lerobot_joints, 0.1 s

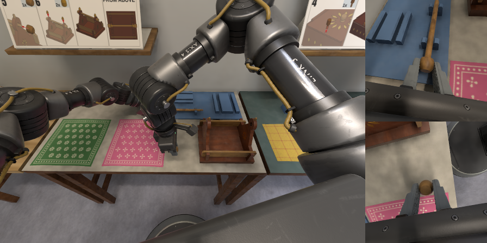R joints 109 -1 -114 115 -68 13 128, 396 -61 64, -4 -15 -99, -96 26 0, 25. L joints 85 8 -116 57 -17 38 51, 647 -54 28, -4 -78 -62, -93 25 -26, 24. Torso joints 656. Base. Head -15 50. Camera 125 -20 548, 62 -17 -77, -26 -97 0
{"right_j1.pos": 109.3, "right_j2.pos": -0.6, "right_j3.pos": -113.7, "right_j4.pos": 115.4, "right_j5.pos": -67.9, "right_j6.pos": 13.3, "right_j7.pos": 127.8, "right_grip.pos": 23, "left_j1.pos": 85.5, "left_j2.pos": 8.2, "left_j3.pos": -115.6, "left_j4.pos": 57.2, "left_j5.pos": -16.6, "left_j6.pos": 37.7, "left_j7.pos": 51.2, "left_grip.pos": 22, "t1.pos": 656.4, "forward.pos": 0.0, "left.pos": 0.0, "turn_left.pos": 0.0, "pan.pos": -15.0, "tilt.pos": 50.0}

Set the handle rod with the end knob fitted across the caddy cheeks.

{"right_j1.pos": 113.6, "right_j2.pos": 3.3, "right_j3.pos": -110.3, "right_j4.pos": 117.1, "right_j5.pos": -68.5, "right_j6.pos": 16.9, "right_j7.pos": 126.9, "right_grip.pos": 14, "left_j1.pos": 85.7, "left_j2.pos": 8.3, "left_j3.pos": -115.5, "left_j4.pos": 57.5, "left_j5.pos": -16.7, "left_j6.pos": 37.6, "left_j7.pos": 51.3, "left_grip.pos": 13, "t1.pos": 656.4, "forward.pos": 0.0, "left.pos": 0.0, "turn_left.pos": 0.0, "pan.pos": -14.9, "tilt.pos": 49.9}
